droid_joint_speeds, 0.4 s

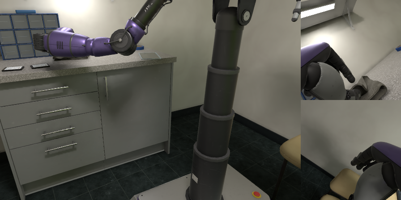R joints 65 3 -61 109 28 -117 72, 661 75 1198, 0 0 -100, 100 0 0, 168, tips 26 -19 216, 37 182 218, 7 183 219, -22 184 213, -49 181 180. L joints -34 4 139 64 104 -87 -86, -431 940 983, 43 61 -67, -39 -55 -74, 10, tips 26 -56 217, 27 -108 219, 11 -76 128, -17 -70 115, -38 -69 103. Torso joints 629. Camera -663 -636 1231, 43 82 -39, 89 -46 0

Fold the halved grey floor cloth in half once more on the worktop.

[0.00, 0.00, 0.00, 0.00, 0.00, 0.00, 0.00, 0.00, 0.000, 0.000, 0.000, 0.000, 0.000, 0.000, 0.000, 0.000, 0.000, 0.000, 0.000, 0.000, 0.000, 0.000, 0.000, 0.01, 0.00, -0.01, 0.01, 0.00, 0.01, 0.01, 0.92, 0.000, 0.003, 0.001, -0.001, -0.005, 0.001, 0.000, -0.002, 0.002, 0.000, 0.000, 0.000, 0.000, 0.000, 0.000, 0.000]
